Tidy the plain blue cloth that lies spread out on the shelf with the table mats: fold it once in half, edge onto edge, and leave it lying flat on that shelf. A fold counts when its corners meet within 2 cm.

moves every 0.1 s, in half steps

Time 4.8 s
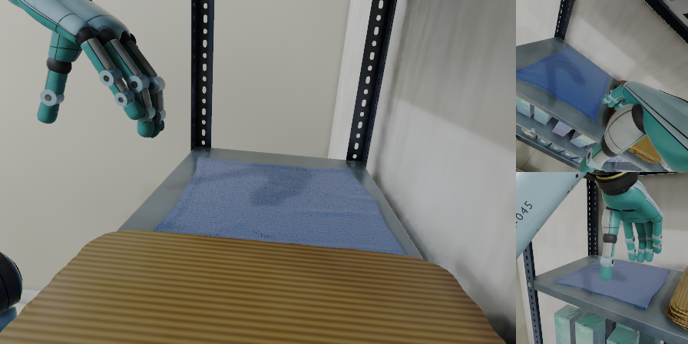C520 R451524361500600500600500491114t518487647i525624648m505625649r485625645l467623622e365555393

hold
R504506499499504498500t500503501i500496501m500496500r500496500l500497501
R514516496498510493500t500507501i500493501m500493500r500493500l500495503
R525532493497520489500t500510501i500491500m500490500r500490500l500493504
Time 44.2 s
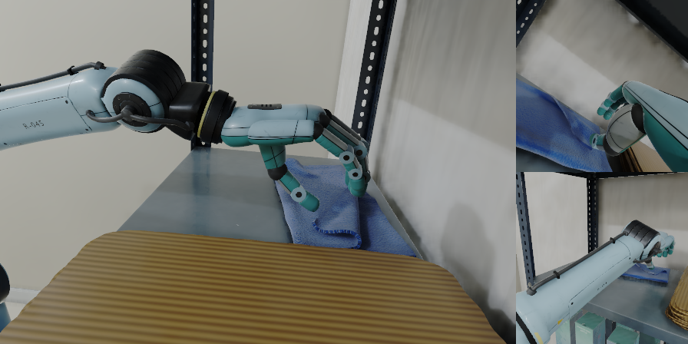C520 R524544359559580498580440497041t518527648i525585649m505585649r485585645l467588630e370554386

R496540486
R534534483
R558520482
R571500480
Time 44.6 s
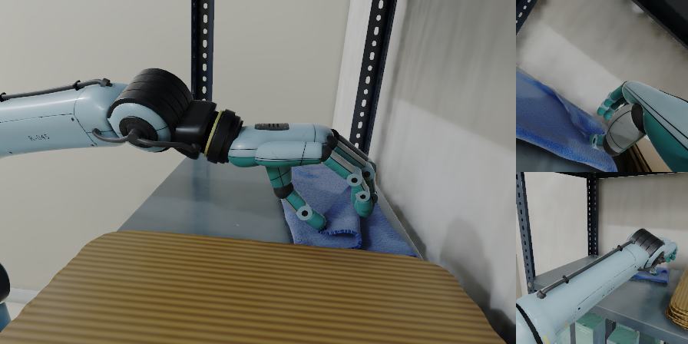C520 R529549356559581498581441497041t518527648i525585649m505585649r485585645l467588630e371554386

R574488479
R575484479
R575484479
R577486480
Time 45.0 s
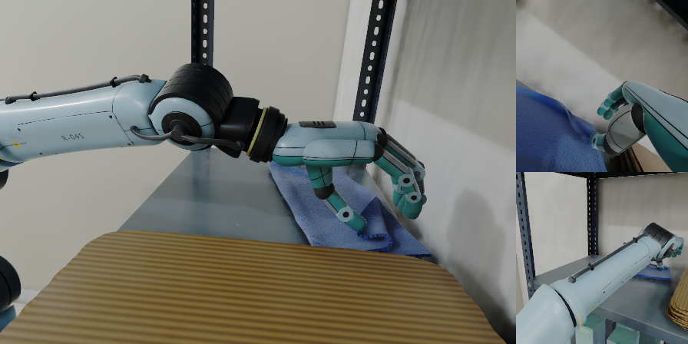C520 R542546353558581498581442497041t518527648i525585649m505585649r485585645l467588630e384554382

R570486482
R544482499
R509476519
R476470539
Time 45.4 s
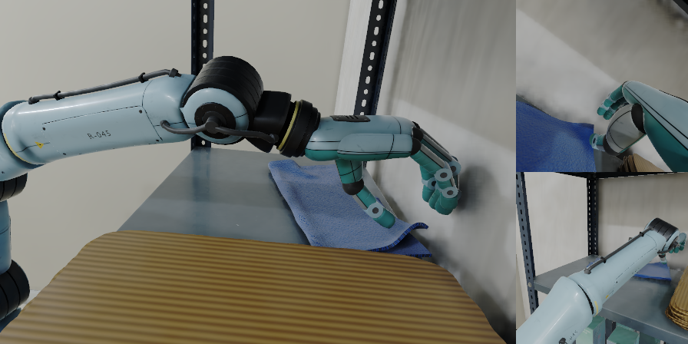C520 R548543353558581498581442497041t518527648i525585649m505585649r485585645l467588630e393554379

R457470545
R452472546
R457478539
R471486527
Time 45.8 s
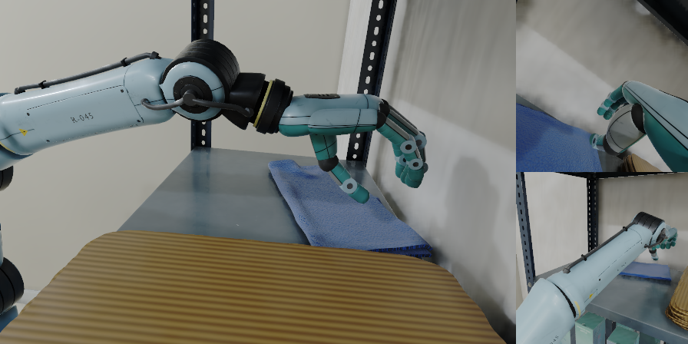C520 R541539360559581497581441497041t518527648i525585649m505585649r485585645l467588630e386553381

R485492514
hold
hold
hold
hold
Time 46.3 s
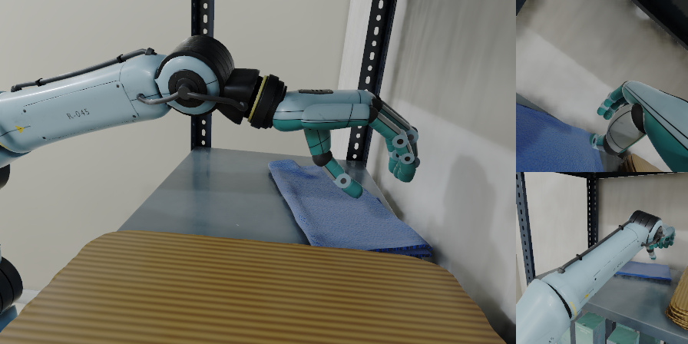C520 R540538361559581498581441497041t518527648i525585649m505585649r485585645l467588630e384553382

R489518495
R480538490
R471554487
R471558487
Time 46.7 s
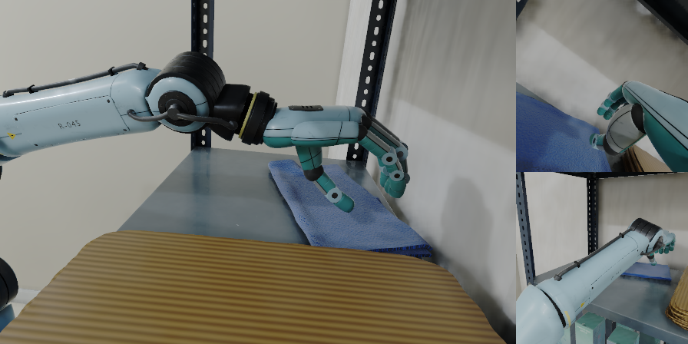C520 R538543360559581498581441497041t518527648i525585649m505585649r485585645l467588630e380553383

R469550491
R472540496
R467524498
R462512501
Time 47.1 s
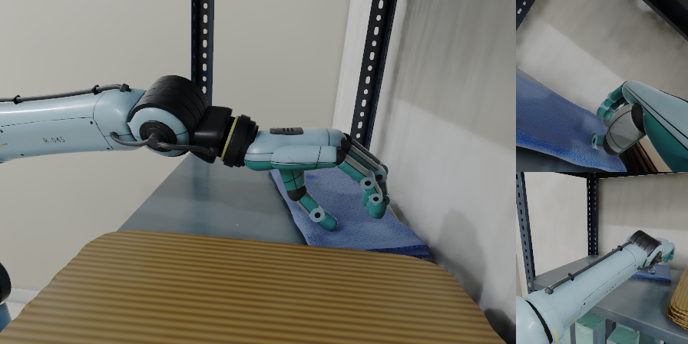C520 R532550359559581498581441497040t518527648i525585649m505585649r485585645l467588630e374554384

R458504502
R456500501
R460492500
R464482501t500498500
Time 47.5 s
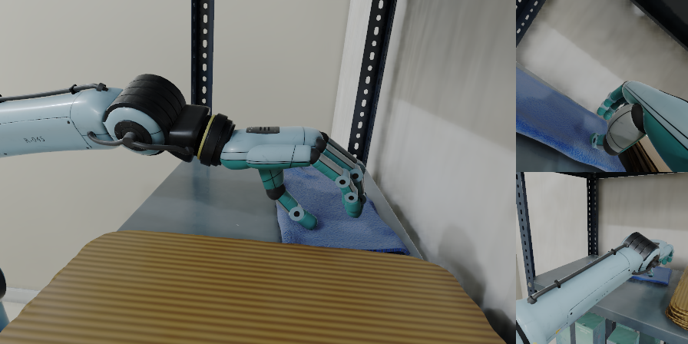C520 R525550359559581498580441497040t518527648i525585649m505585649r485585645l467588630e368555386

R471464506
R476448509t500499500
R481438513
R485442514
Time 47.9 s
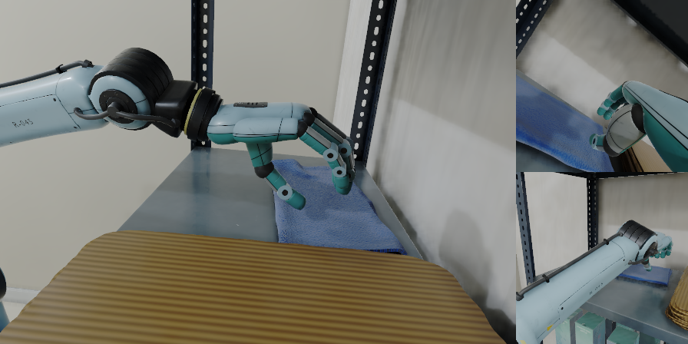C520 R521542361559581497581441497041t518526648i525585649m505585649r485585645l467588630e366555387

R488460511
hold
hold
hold
hold
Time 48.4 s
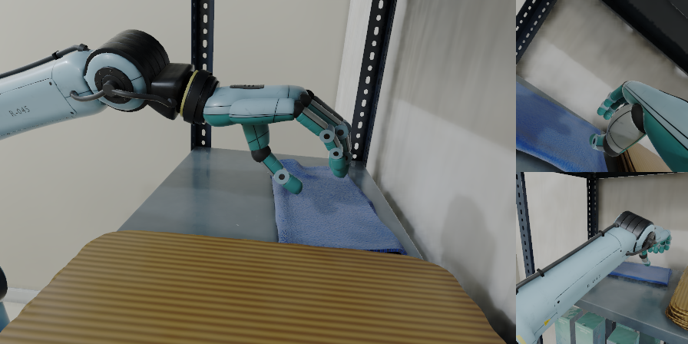C520 R520538362559581498581441497041t518526648i525585649m505585649r485585645l467588630e366555387

R504500526500494500500
R508500557499488502500
R512502590501482504500
R515502609501478504500
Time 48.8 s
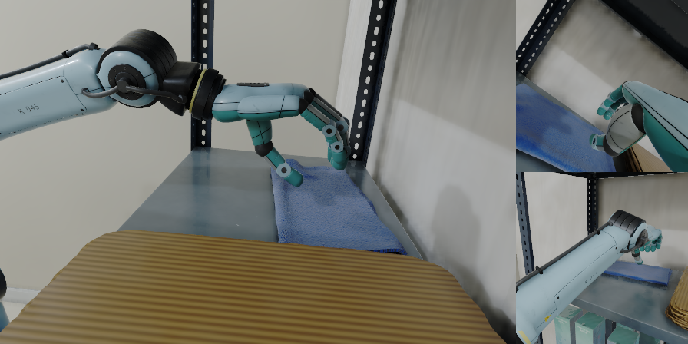C520 R521539372558582501582442503041t518526648i525585649m505585649r485585645l467588630e366555386

R516502620501474504500
R516500624499472504500
R518500625501472504500
R518502625501472504500
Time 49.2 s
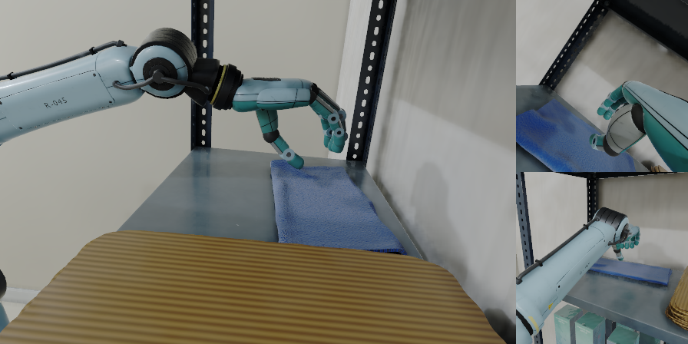C520 R524539392555583509582445515041t518526648i525585649m505585649r485585645l467588630e370554383

R518502627501472504500
R516502624501472504500
R513510615501478504500
R509516599501484502500
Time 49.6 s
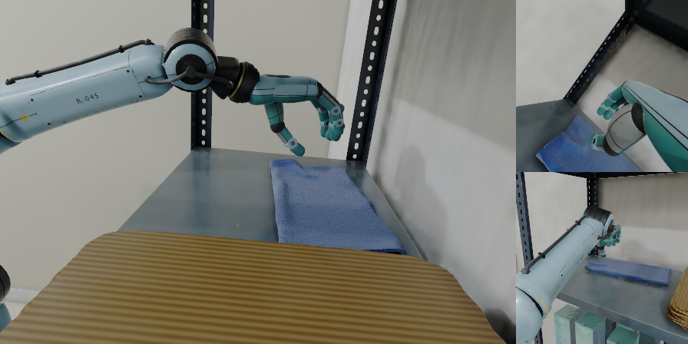C520 R527540412551585515580447527041t518526648i525585649m505585649r485585645l467588630e376553381

R501526578
R495532557502494501500
R488534534
R485532516
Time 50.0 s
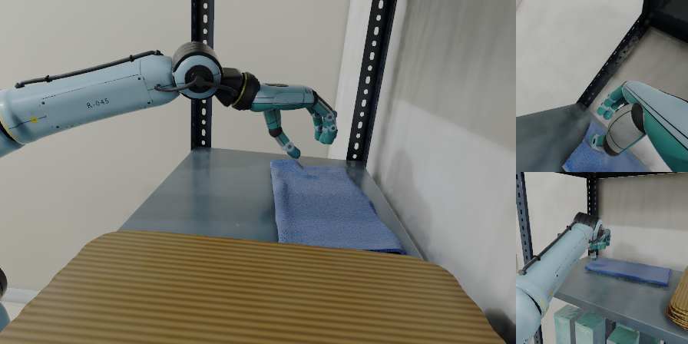C520 R526545422550585517580447529041t518526648i525585649m505585649r485585645l467588630e376554381

R480530504
R477526501
R473518500
R473506498
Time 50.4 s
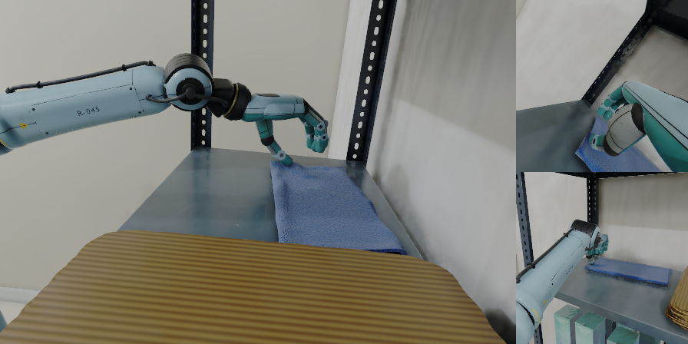C520 R522549422550585518580447529041t518526648i525585649m505585649r485585645l467588630e371554380

R477484493500502500500
R484464485500506500500
R488452463501514498500
R489448440501522496500
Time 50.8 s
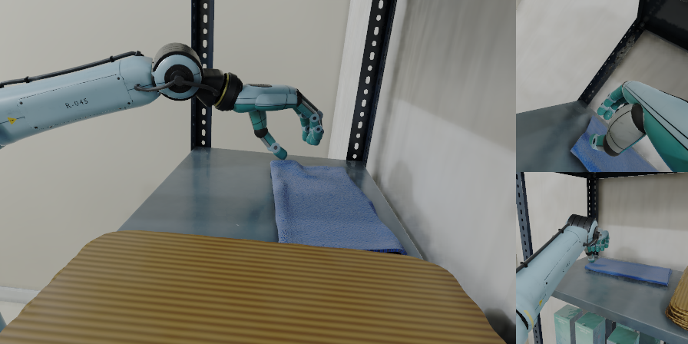C520 R520543418551584516581446525041t518526648i525585649m505585649r485585645l467588630e369554379

R490454432502526494500
R490460438502524494500
R492474458501516496500
hold
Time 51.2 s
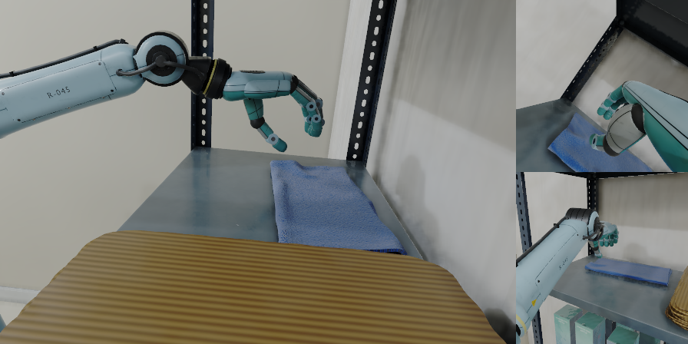C520 R518537409555583511581444515041t518526648i525585649m505585649r485585645l467588630e366555379

R498496493498504499500
hold
hold
hold
hold
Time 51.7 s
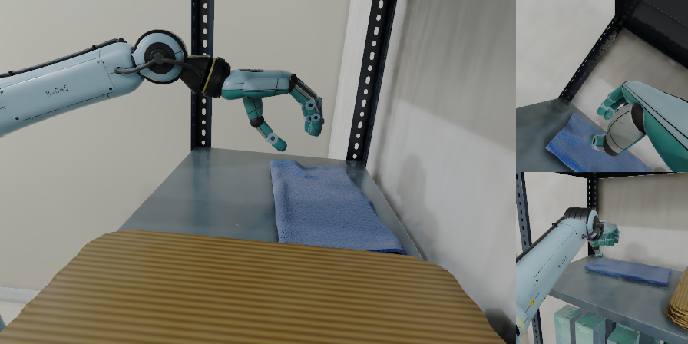C520 R518537408555583509582444514041t518526648i525585649m505585649r485585645l467588630e366555379

R484492497500500508500t500497500i500503500m500503500r500504500l500503500
R463484491497502516500t500494500i500507500m500507500r500507500l500507500
R436480476497508518500t500491500i500509500m500509500r500509500l500509500
R414482459498514514500
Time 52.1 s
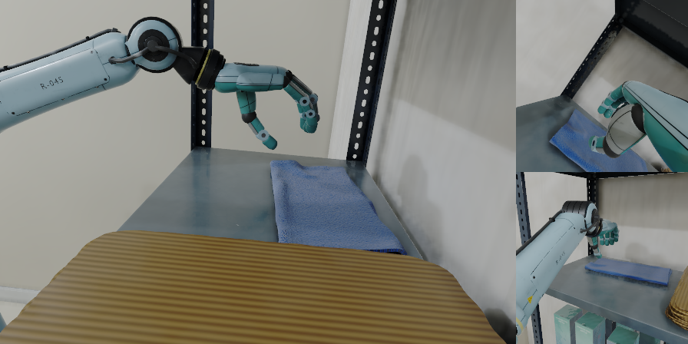C520 R513536407550586508585449514053t518521648i525592649m505592649r485592645l467595630e365555379

R398488444500518508500
R391492433499520502500
R391496427498522499500
R391496427498522499500
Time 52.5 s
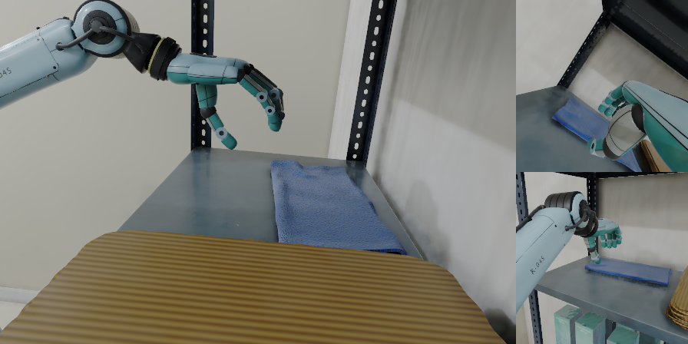C520 R496534397549587503587451504060t518517648i525595649m505595649r485595645l467598630e351558378

R391496427498524499500
R391496427500524500500
R391496427498522499500
R395496428498522499500
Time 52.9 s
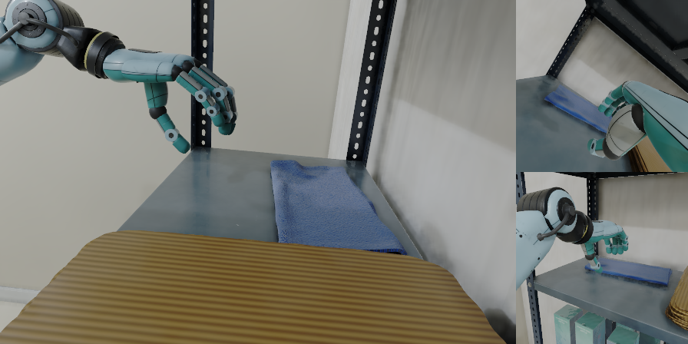C520 R478534385550587497586450493060t518517648i525595649m505595649r485595645l467598630e335563379

R410496439498518499500
R431496454500516500500
R458498473
R479500485
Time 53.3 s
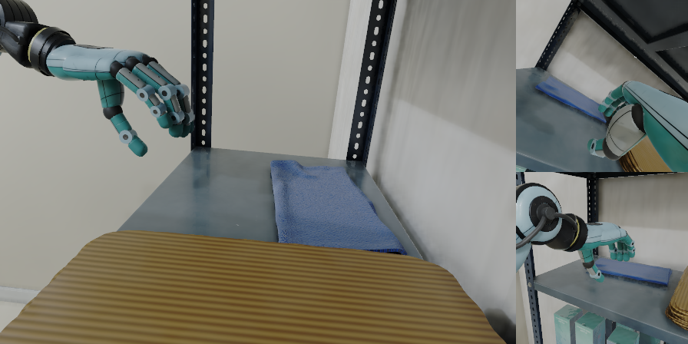C520 R465533376550586492585450485060t518517648i525595649m505595649r485595645l467598630e325568384

R494500494
hold
hold
hold
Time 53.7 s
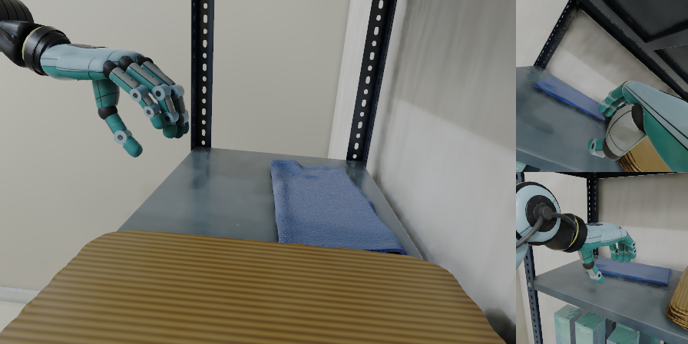C520 R464533375549587492585450484060t518517648i525595649m505595649r485595645l467598630e325568385

hold
hold
hold
hold
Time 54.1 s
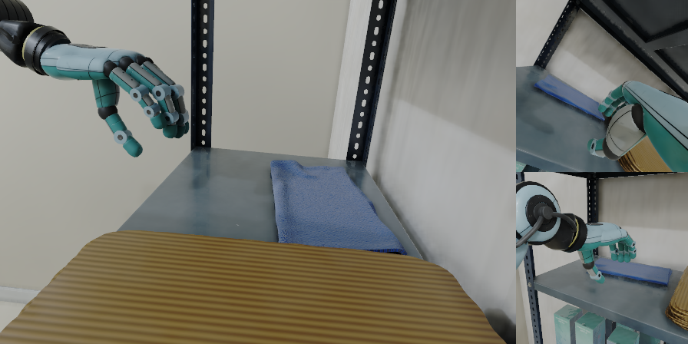C520 R464533375549587491585450484060t518517648i525595649m505595649r485595645l467598630e325568385

hold
hold
hold
hold
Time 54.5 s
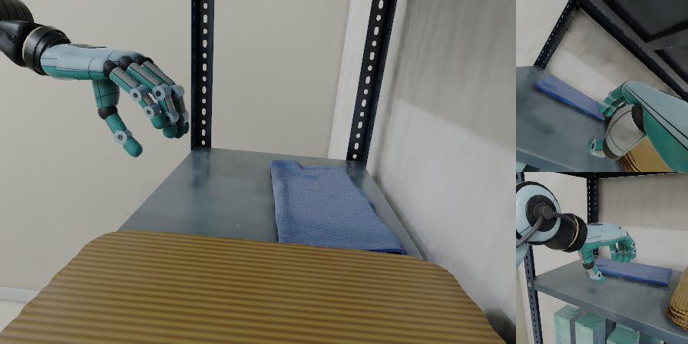C520 R464533375549587491585450484060t518517648i525595649m505595649r485595645l467598630e325568385

done
